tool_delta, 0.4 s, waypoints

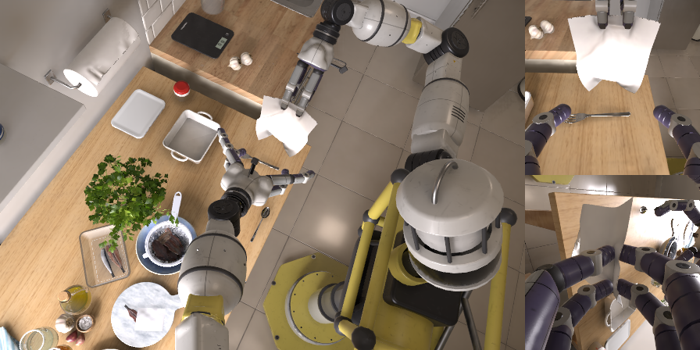R 237 1119 748, -31 69 -65, -30 -72 -62, 0, tips 29 -7 235, 29 17 236, -29 14 236, -29 -11 235. L 137 1134 550, 38 47 80, 90 -1 -43, 202, tips 29 159 208, 29 -164 206, -29 -80 235, -29 80 235. Camera 1295, 10 91 39, 99 -11 0

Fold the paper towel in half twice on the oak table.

R500487497497500500500t501516493i500474488m500475488r500522490 L499504509500501500500i500499500r500500500
